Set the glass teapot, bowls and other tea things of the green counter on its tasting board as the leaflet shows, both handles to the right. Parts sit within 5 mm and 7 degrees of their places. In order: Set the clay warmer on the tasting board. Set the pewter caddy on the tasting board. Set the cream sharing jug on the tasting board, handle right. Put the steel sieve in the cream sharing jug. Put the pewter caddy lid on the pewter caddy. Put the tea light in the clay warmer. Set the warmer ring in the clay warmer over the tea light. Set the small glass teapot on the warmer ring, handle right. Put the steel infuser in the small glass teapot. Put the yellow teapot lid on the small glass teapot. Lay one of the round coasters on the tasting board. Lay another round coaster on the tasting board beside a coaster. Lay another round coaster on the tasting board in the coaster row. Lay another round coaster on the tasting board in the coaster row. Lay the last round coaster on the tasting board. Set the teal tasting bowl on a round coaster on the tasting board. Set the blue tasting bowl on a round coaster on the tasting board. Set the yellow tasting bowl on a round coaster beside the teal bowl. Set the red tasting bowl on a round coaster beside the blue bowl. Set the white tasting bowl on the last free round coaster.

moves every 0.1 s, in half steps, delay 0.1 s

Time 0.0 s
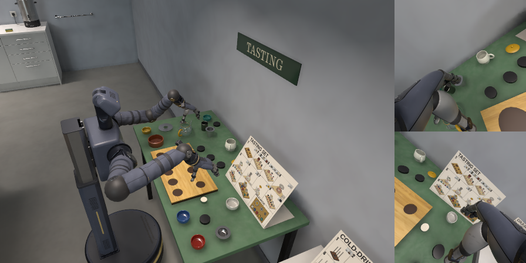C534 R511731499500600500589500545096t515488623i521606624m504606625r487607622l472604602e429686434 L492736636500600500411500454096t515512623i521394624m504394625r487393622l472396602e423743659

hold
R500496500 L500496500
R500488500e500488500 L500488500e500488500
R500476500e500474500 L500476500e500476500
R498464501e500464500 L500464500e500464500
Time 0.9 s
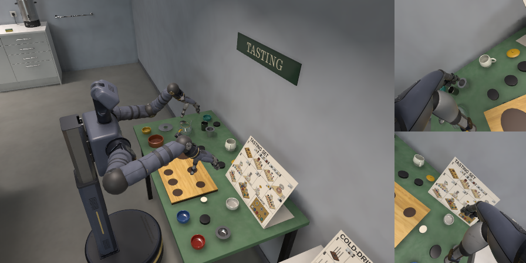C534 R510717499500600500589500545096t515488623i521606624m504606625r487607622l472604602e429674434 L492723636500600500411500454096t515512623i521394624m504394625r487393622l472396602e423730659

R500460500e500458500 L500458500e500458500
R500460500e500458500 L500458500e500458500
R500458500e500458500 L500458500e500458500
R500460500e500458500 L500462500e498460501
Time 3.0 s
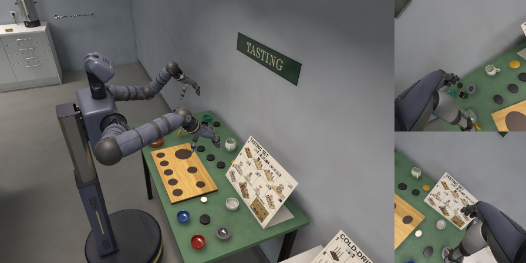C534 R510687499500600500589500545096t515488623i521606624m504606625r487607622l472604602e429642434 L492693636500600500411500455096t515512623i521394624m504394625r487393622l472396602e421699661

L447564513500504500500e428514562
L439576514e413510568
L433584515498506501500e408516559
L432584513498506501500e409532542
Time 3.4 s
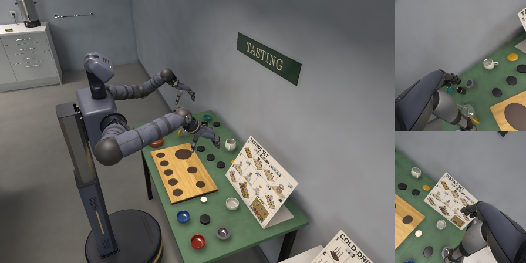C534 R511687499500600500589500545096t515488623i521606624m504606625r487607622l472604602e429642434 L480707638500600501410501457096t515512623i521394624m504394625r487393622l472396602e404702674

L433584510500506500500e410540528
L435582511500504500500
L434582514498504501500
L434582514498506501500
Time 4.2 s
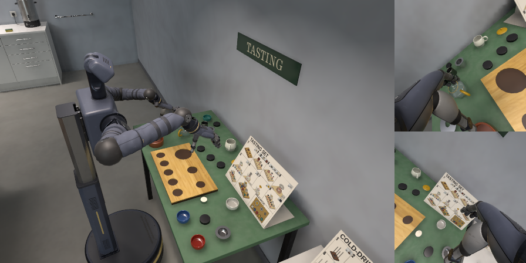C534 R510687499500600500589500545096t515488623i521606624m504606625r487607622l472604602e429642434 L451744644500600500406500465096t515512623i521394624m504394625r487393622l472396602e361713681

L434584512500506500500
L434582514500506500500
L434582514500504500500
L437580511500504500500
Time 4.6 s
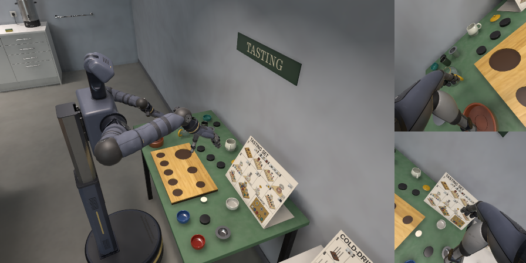C534 R510687499500600500589500545096t515488623i521606624m504606625r487607622l472604602e429642434 L437762647500600500405500469096t515512623i521394624m504394625r487393622l472396602e343708681

L454568508500504500500
L472554505
L488530503
hold
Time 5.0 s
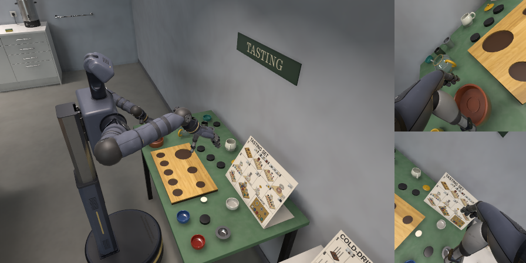C534 R510687499500600500589500545096t515488623i521606624m504606625r487607622l472604602e429642434 L428776648500600500404500471096t515512623i521394624m504394625r487393622l472396602e337706680

hold
hold
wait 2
L500500500t500503499i500496498m500498499
Lt500511495i500486493m500492496r500495498l500498499
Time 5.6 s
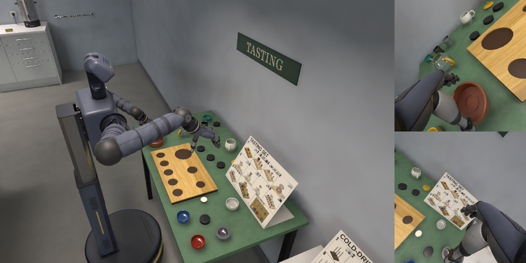C534 R510687499500600500589500545096t515488623i521606624m504606625r487607622l472604602e429642434 L428776648500600500404500471096t515513623i521394624m504393625r487393622l472396602e337706680

Lt500518489i500481488m500485491r500487492l499493495
Lt500520485i500480486m500484489r500484489l498485488
Li500487488m500485488r500485488l498484485
Lt500507493m500490491r500491493l499488489
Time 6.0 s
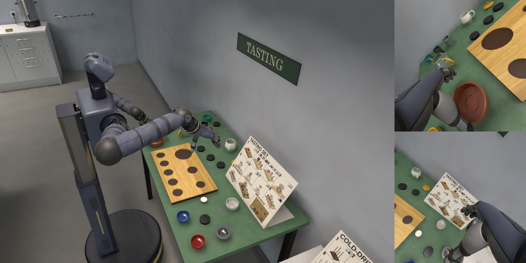C534 R510687499500600500589500545096t515488623i521606624m504606625r487607622l472604602e429642434 L428776648500600500404500471096t515534609i521373610m504376613r487377611l470383592e337706680

Lr500492494
Lr500495496l499496495
L500502500t500497503i500505504m500504504r500505504l501503503
L500518500t500496505i500506505r500506505l501503503
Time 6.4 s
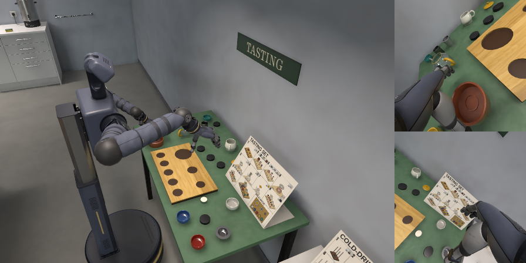C534 R510687499500600500589500545096t515488623i521606624m504606625r487607622l472604602e429642434 L428776648500600500404500470096t515536607i521372608m504371609r487371606l470377586e337707680

L500536500t500496504m500505504l501502503
L500544500t500496504i500504503m500504504r500502502l501501502
L499544498t500496503i500500501m500501501
L498540501t500497501i500502501m500501500
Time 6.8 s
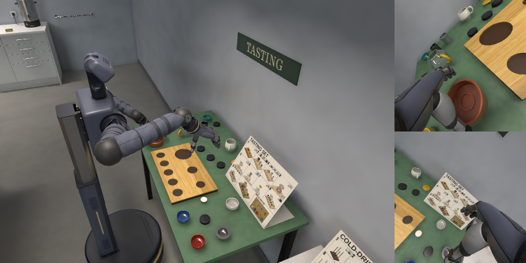C534 R511687499500600500589500545096t515488623i521606624m504606625r487607622l472604602e429642434 L428786648500600500404500471096t515530613i521377613m504376614r487377611l472382591e337711678

L500532500t500499500i500501501m500501501
L500520500t500499500i500503501m500502501
Lt500494504i500505503m500503502
Lt499500500i500499500m500501500
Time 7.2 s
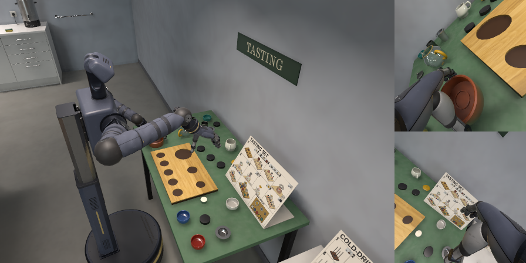C534 R511687499500600500589500545096t515488623i521606624m504606625r487607622l472604602e429642434 L428789648500600500404500471096t515528614i521380615m504378615r487377611l472382592e337714677

Lt500501500i500500501m500501500r500506504l500504504
Lt500493503i500505502m500503501r500507505l500505504
Lt500496502i500508505m500507505r500507505l500507506
Lt500490506i500511508m500510508r500512507l500511508
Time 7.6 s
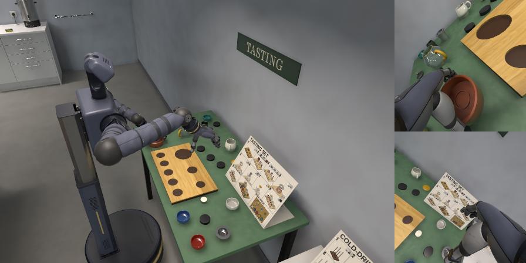C534 R510687499500600500589500545096t515488623i521606624m504606625r487607622l472604602e429642434 L428789648500600500404500471096t515522617i521384617m504382617r488383616l472388596e337714677

Lt500492505i500507505m500510507r500513506l500510507
Li500496497m500511505r500513504l500510506
Lt500503499m500512503r500511501l501509505
Lt501506496i500497498m500502501r500501500l500503502
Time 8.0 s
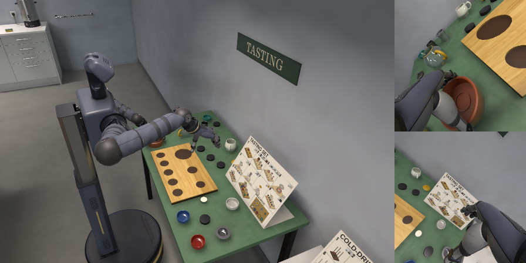C534 R510687499500600500589500545096t515488623i521606624m504606625r487607622l472604602e429642434 L428789648500600500404500471096t515519620i521384618m504393624r487397621l472401605e337714677

Lt500488503i500515507m500502501r500501500l500498499
Lt499472506i500522509m500502500r500498500
L500496500t500469506i499522507m500508501r500505501
L501484502i499517505m500511502r501507501e504486509
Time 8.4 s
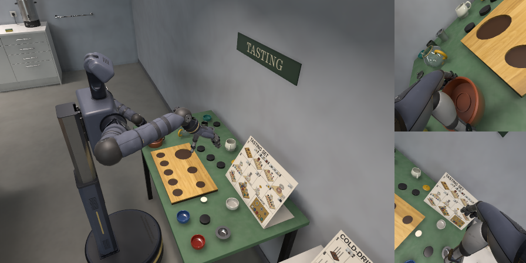C534 R510687499500600500589500545096t515488623i521606624m504606625r487607622l472604602e429642434 L428789648500600500404500470096t516512622i522390622m504392625r487396621l472400605e337714677

L503470501t500479503i499519505m500513501r501509502
L500460500t497479503m501513502
L500456500
L499470498t495479503r501507501
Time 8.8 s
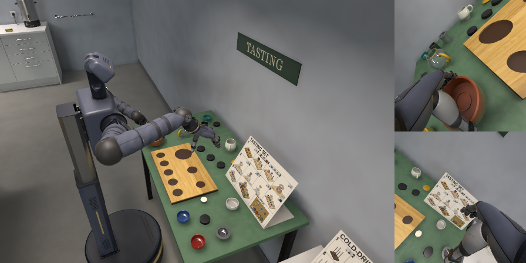C534 R511687499500600500589500545096t515488623i521606624m504606625r487607622l472604602e429642434 L428782648500600500404500470096t518513622i522391622m504393625r487397622l472400604e337709679

hold
hold
Lt495479502m501513501
L502494499
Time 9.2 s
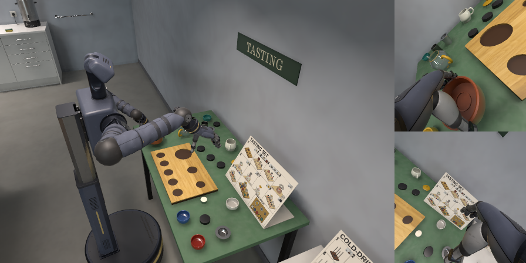C534 R511687499500600500589500545096t515488623i521606624m504606625r487607622l472604602e429642434 L428780648500600500404500470096t517513622i522391622m504393625r487397622l472400604e337708679

L508472494500502500500
L520450485t494480502i498519505r502508502
L545450467500504500500
L568466450500506500500
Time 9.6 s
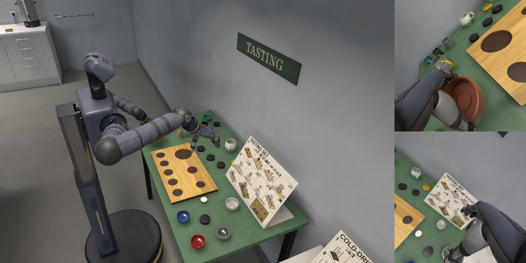C534 R510687499500600500589500545096t515488623i521606624m504606625r487607622l472604602e429642434 L433773645500600500404500472096t516513622i522391622m504393625r487396622l472400604e341711680

L586484441500508500500
L593498436500510500500
L594504434500510500500e606564463
L592504434500510500500t494481502r502508501e605550461
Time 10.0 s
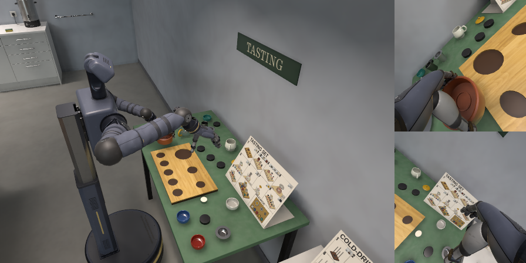C534 R511687499500600500589500545096t515488623i521606624m504606625r487607622l472604602e429642434 L452772631500600500402500479096t516513622i522390622m504393625r487396622l472400604e362727673

L593502436500508500500e603540456
L590504435500508500500e597532452
L587512438501508497500e587526449
L577520445501508497500e574520453
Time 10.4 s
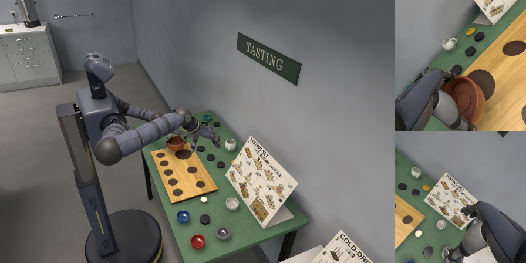C534 R511687499500600500589500545096t515488623i521606624m504606625r487607622l472604602e429642434 L472773617499600500401499485096t515512622i522390622m504392625r487396622l472400604e383734662

L551532462
L525540481499502498500
L507530495t495482502i497521506m502516502r502510502
L500510500
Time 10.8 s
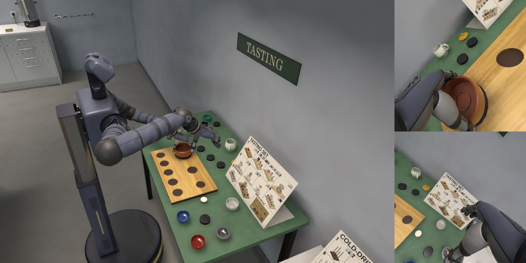C534 R511687499500600500589500545096t515488623i521606624m504606625r487607622l472604602e429642434 L480781612500600500401500488096t515513622i522389621m504391625r487395621l472400604e389737656

Lt495483502
hold
hold
L498504501
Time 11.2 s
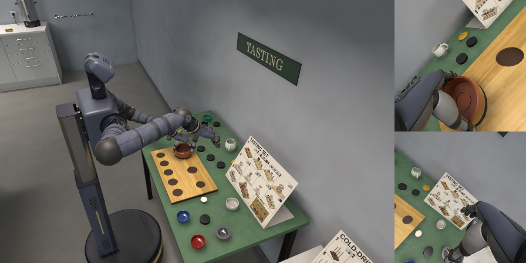C534 R511687499500600500589500545096t515488623i521606624m504606625r487607622l472604602e429642434 L480781612500600500401500487096t515514622i522388621m504391625r487395621l472400604e389737656

L496510500
L496510500
L498508501
L500508500
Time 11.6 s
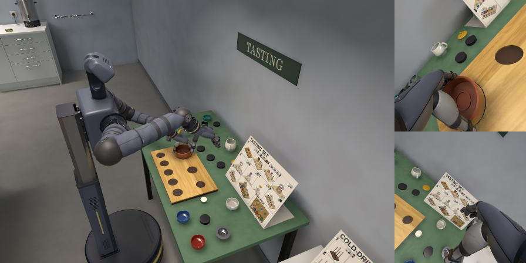C534 R511687499500600500589500545096t515488623i521606624m504606625r487607622l472604602e429642434 L479783612500600500401500487096t515514622i522388621m504391625r487395621l472400604e388738656

L500508500
Lt496483502i497524507r503510502
hold
hold
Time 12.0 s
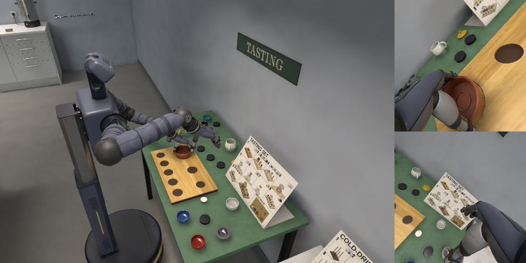C534 R511687499500600500589500545096t515488623i521606624m504606625r487607622l472604602e429642434 L479784612500600500401500487096t516514622i522387621m504392625r487395622l472400604e388738655

L500500500t497492501i498513504m501508501r501505501
Lt499500500i500501500m500499500r500499500l500499500
Lt500501500i500499499m500498499r500498500
Lt500502500i500497498m500497498r500497499l500498499
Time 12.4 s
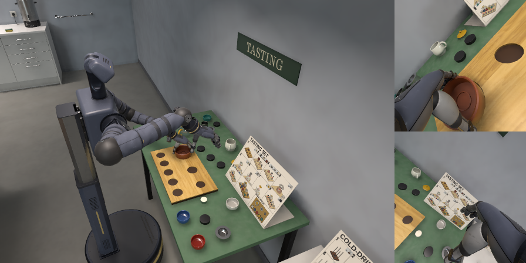C534 R511687499500600500589500545096t515488623i521606624m504606625r487607622l472604602e429642434 L479784612500600500401500487096t515517621i522386620m504390625r487393622l472399604e388738655

Lt500502499i500496497m500496497r500496498l500497498
Lt500504498i500494496m500493496r500493496l501494496
Lt500512493i499489492m500492493r500486491l500486489
Lt505512492i499493495m500492494
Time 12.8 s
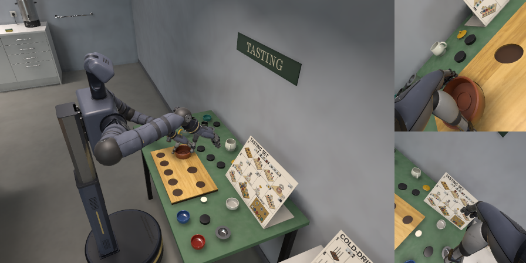C534 R511687499500600500589500545096t515488623i521606624m504606625r487607622l472604602e429642434 L479784612500600500401500487096t516526617i521377614m504382618r487382615l473391599e388738655

Lt500506495i499499499m500495496
Lt498500498
L500486500t497498500i500503501l499495496
L500462500l499497497
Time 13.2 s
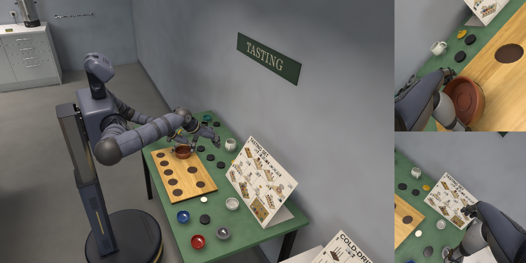C534 R510687499500600500589500545096t515488623i521606624m504606625r487607622l472604602e429642434 L479783612500600500401500487096t515528614i521379614m504378616r487378612l473385595e388738655

L498434505l499496497
L495414515
L493412525t500494504i500507505m500509506r501508506l500508506e510464535
L491428536t500488507i500510507m500513508r501512508l500511509e502464536
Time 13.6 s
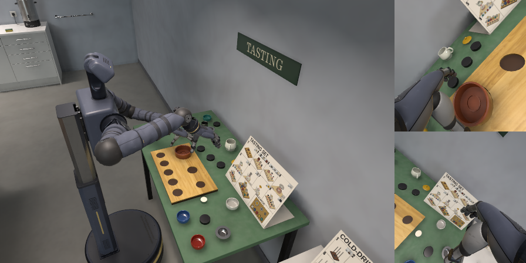C534 R511687499500600500589500545096t515488623i521606624m504606625r487607622l472604602e429642434 L478767615501600500401501487096t515526615i521381615m504380617r487379613l472384594e390733660

L490462539t500489507i500511507m500513508r500512508l500510508
L490502534t500492504i500511506m500513504r500513505l500510506
L493520525t500496502i500511505m500512502r500513502l501511506
Lt500493503i500510503m500511501r500511501
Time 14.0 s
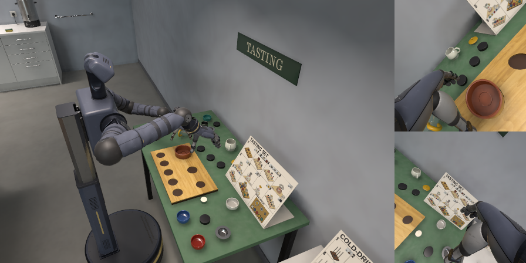C534 R510687499500600500589500545096t515488623i521606624m504606625r487607622l472604602e429642434 L476764622500600500401500487096t515514622i521395624m504398625r488397621l472400604e387730665

L499502503t500491503i500508501m500512500r500512500l500503502
Lt500490502i500512500m500505500r500505500l500501501
Lt500492501i500505500m500505500r500505500l500503501
Lt500490500i500505500m500503500r500503500
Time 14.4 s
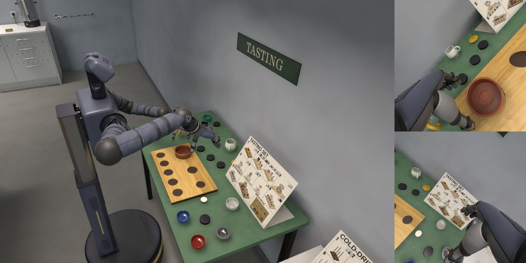C534 R511687499500600500589500545096t515488623i521606624m504606625r487607622l472604602e429642434 L476764622500600500401500487081t515503625i521408625m504408625r488407622l472404607e386730665

Lt500497500m500502500l500504502
Lt501488501i500509500m500505499
Lt500499500i500501500m500501500
Lt500492500i500504500m500503500 B500500499
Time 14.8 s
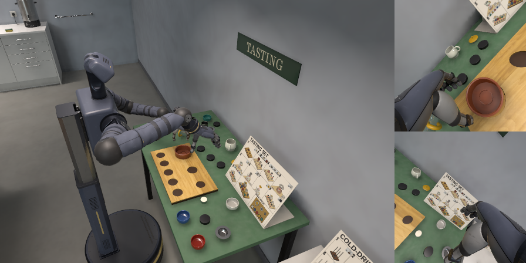C534 R511687499500600500589500545096t515488623i521606624m504606625r487607622l472604602e429642434 L476764622500600500401500487066t515494625i521414625m504412625r488410622l472408608e386730665

Lt500503499i500498500m500499500 B503500490
Lt500502499i500498500m500499500 B508500473
R501500497 L502500499m500498500 B513499456
L506500498 B517499444
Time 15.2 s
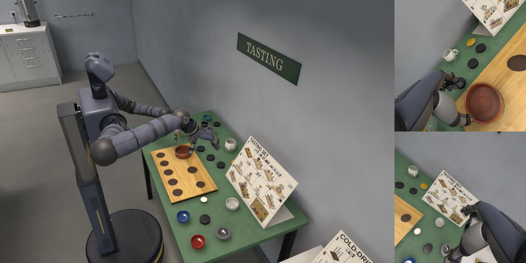C534 R509687490500600500592500539096t515488623i521606624m504606625r487607622l472604602e424642431 L484764616500600500400500495070t515496624i521411625m504411625r488410622l472408608e397730665

L505500496501502502500 B520499437
B520499434
B519499435
B517499443
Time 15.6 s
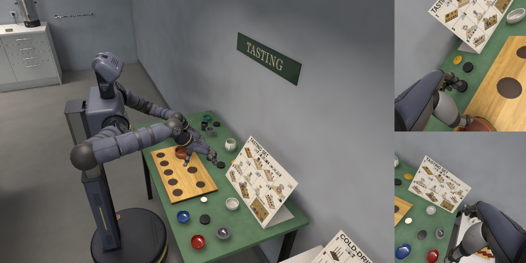C534 R503687468500600500598500520096t515488623i521606624m504606625r487607622l472604602e408642427 L503764596499600500401499515070t515496624i521411625m504411625r488410622l472408608e427730661

B514499456
B509500473
L499500503 B503500489
R500498504 L498500505
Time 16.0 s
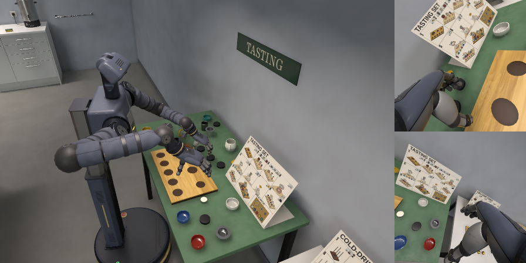C534 R499687458500600500599500511096t515488623i521606624m504606625r487607622l472604602e400642426 L510765585499600500403499524070t515496624i521411625m504411625r488410622l472408608e441730657

L495498504499498498500
hold
L502500499500500500500
hold
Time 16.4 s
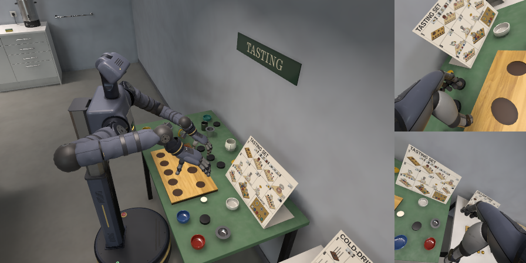C534 R499687458500600500599500511096t515488623i521606624m504606625r487607622l472604602e400642426 L510764586500600500403500523070t515496624i521411625m504411625r488410622l472408608e441730657

hold
L498500501
hold
hold
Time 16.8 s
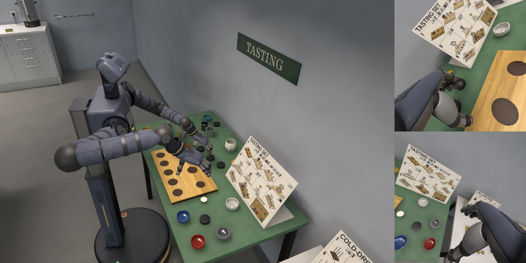C534 R499687458500600500599500511096t515488623i521606624m504606625r487607622l472604602e400642426 L510764586500600500403500523070t515496624i521411625m504411625r488410622l472408608e441730657

R509524501t500504501i500496501m500495500r500495500l500497502 L502500525
R520548501 L503498555
R528572504t500504501i500494501m500495500r500495500l500497502 L505498582
R533586506t500505500i500495500m500495500r500495500l500496502 L508500598
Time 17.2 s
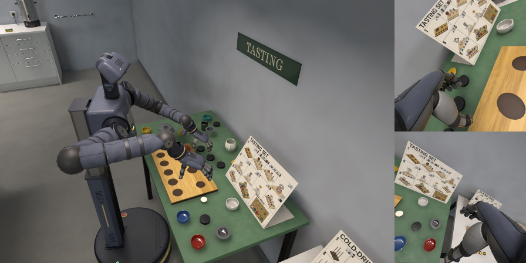C534 R503698459500600500599500512093t515492624i521599626m504601625r488601622l472601604e404644424 L511764599500600500403500523070t515496624i521411625m504411625r488410622l472408608e436727664

R536594505t500507502i500497501m500499500 L506500605
R538596504t500503500i500499500m500497500r500498500l500498501 L506500605
R536596503t500505501i500497500 L506498605
R536594503t500511501i500493500m500496500 L506498605
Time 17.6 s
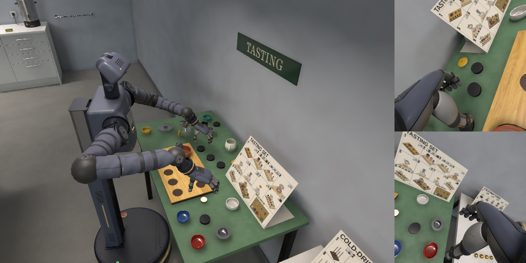C534 R510717459499600500599500512084t515498625i521596626m504598625r488598622l472598605e415654421 L512764619500600500403500523070t515496624i521411625m504411625r488410622l472408608e426719677

R536594505t500498499i500501499m500499500 L506500605e464452543
R536594505m500501500 L506500605
R536594505i500504500 L506498605
R536594503m500501500 L505498606
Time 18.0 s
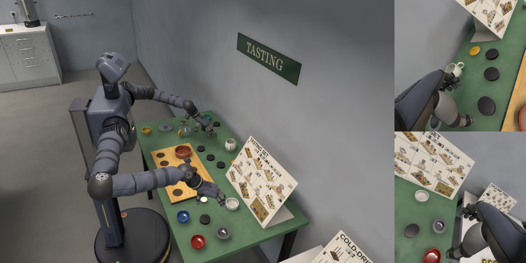C534 R519740460499600500599500511086t515497624i521598625m504597625r488598622l472598606e425674419 L514764645500600500403500523070t515496624i521411625m504411625r488410622l472408608e419709685

R536594503 L505500606
R536594505 L506500605
R536594505 L506498605
R538594504 L507498607
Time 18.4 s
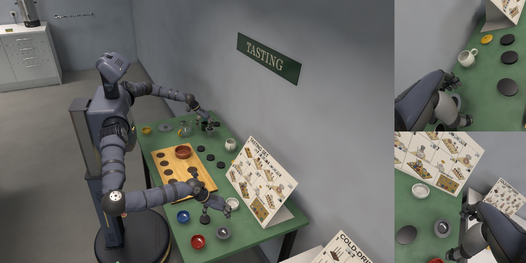C534 R526758461499600500599501511087t515496624i521597626m504597625r488598622l472598606e431696423 L515764665500600500403500523070t515496624i521411625m504411625r488410622l472408608e415704688

R536594505499498498500 L506498605
R534590503 L506500604
R525572503 L505508597
R518552501 L505518586
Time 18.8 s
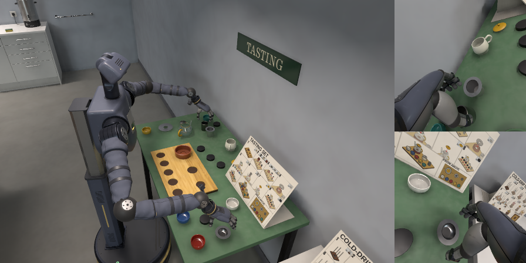C534 R534778462500600500599500512087t515496624i521597626m504597625r488598622l472598606e436711430 L517765689500600500403500523070t515496624i521411625m504411625r488410622l472408608e416703688

R509528501 L505534559
L502540532
L500528511
hold
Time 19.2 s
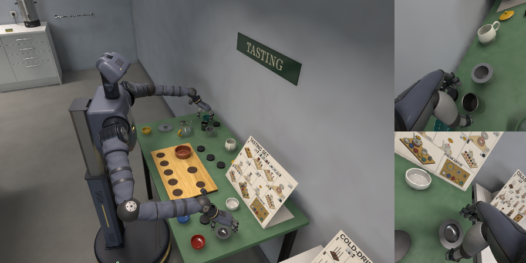C534 R534780462500600500599500512087t515496624i521597626m504597625r488598622l472598606e437713432 L517771696500600500403500523070t515496624i521411625m504411625r488410622l472408608e419707686

hold
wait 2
Lt500502500i500497500m500499500r500502500
Lt500507501i501493501m500495501r500516497l501508502
Lt500512500i502490501m501489501r501542479l504533499
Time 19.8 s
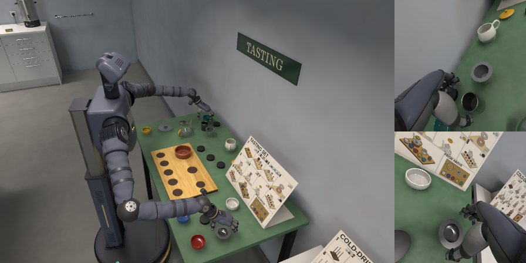C534 R534780462500600500599500512087t515496624i521597626m504597625r488598622l472598606e437713432 L517771696500600500403500523073t515497624i521409626m504410625r488411621l472408608e419707686

Lt500513499i503487499m502486500r502544459l507552478
Lt500509498i502491498m502488499r502530454l505542454
Ll502517458
Lr501502489l500500477
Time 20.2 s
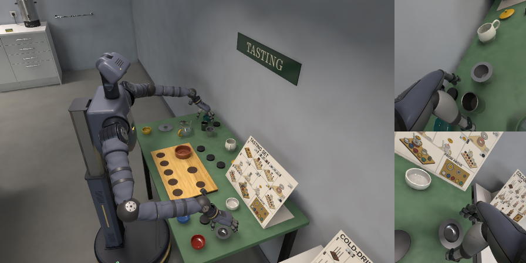C534 R534780462500600500599500512087t515496624i521597626m504597625r488598622l472598606e437713432 L517771696500600500403500523096t515511623i524395625m506395625r490460576l479464575e419707686

Lr500500497l500498493
L500504500t500491501i500504501m500505500r500499495l500499495
L500518500t500484501i500512501m500512500
L499534498t500486501i500513501m500512500
